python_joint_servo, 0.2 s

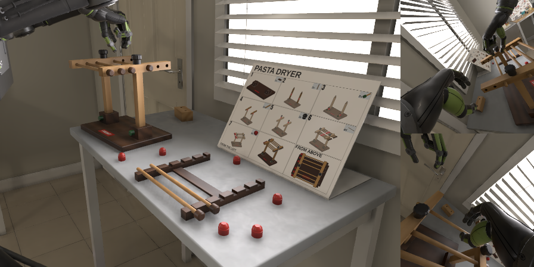R joints 109 4 -85 106 59 -87 84, 436 124 315, 23 4 -97, 92 31 23, 22, tips 15 28 124, 23 65 125, 6 65 125, -10 40 66, -22 39 60. L joints 98 82 -80 91 136 -64 -50, 472 354 338, 24 -35 -91, -51 75 -42, 46, tips 15 -16 124, 23 -77 125, 6 -77 125, -10 -40 66, -21 -39 59. Torso joints 471. Base. Camera 257 -1054 401, 35 88 -33, 93 -37 0
right.servo_j([1.899, 0.078, -1.489, 1.846, 1.037, -1.517, 1.472])
right.gripper.move(0.022)
right.move_thumb(0.015, 0.028, 0.124)
right.move_index(0.023, 0.065, 0.125)
right.move_middle(0.006, 0.065, 0.125)
right.move_ring(-0.010, 0.040, 0.066)
right.move_little(-0.022, 0.039, 0.060)
left.servo_j([1.715, 1.426, -1.395, 1.584, 2.377, -1.121, -0.864])
left.gripper.move(0.046)
left.move_thumb(0.015, -0.016, 0.124)
left.move_index(0.023, -0.077, 0.125)
left.move_middle(0.006, -0.077, 0.125)
left.move_ring(-0.010, -0.040, 0.066)
left.move_little(-0.021, -0.039, 0.059)
torso.move(0.471)
base.move(0.000, 0.000, 0.000)

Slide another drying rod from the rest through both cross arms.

right.servo_j([1.902, 0.243, -1.452, 1.939, 1.096, -1.516, 1.402])
right.move_thumb(0.014, 0.027, 0.124)
right.move_index(0.023, 0.066, 0.125)
right.move_middle(0.005, 0.065, 0.125)
right.move_little(-0.021, 0.039, 0.060)
left.servo_j([1.713, 1.427, -1.396, 1.582, 2.379, -1.122, -0.868])
left.move_thumb(0.015, -0.017, 0.124)
left.move_index(0.023, -0.078, 0.125)
left.move_little(-0.021, -0.040, 0.058)
